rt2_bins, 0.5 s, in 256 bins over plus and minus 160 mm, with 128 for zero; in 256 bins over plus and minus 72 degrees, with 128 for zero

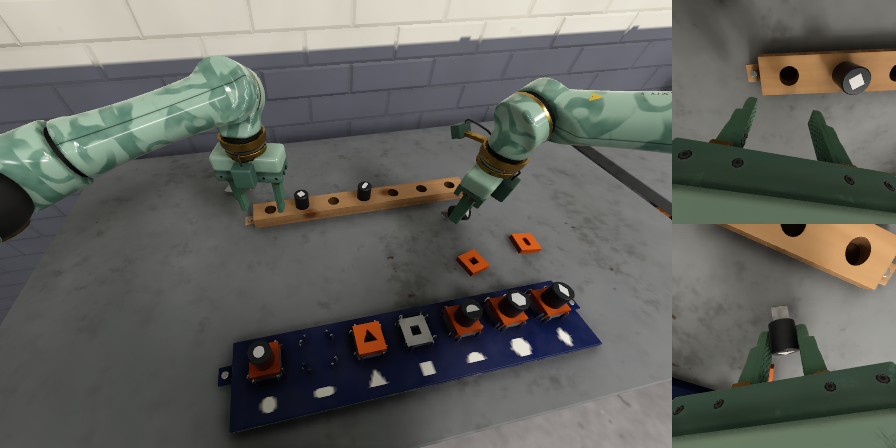R 547 -246 52, 9 9 -99, 71 -70 0, 29. L 546 141 73, 0 -1 -100, -7 -100 1, 60. Base. Head 0 49. Camera 173 0 442, 66 0 -75, 0 -100 0

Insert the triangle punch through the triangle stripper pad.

0 136 112 134 76 174 128 212 128 128 128 128 128 128 116 128 128 128 128 128
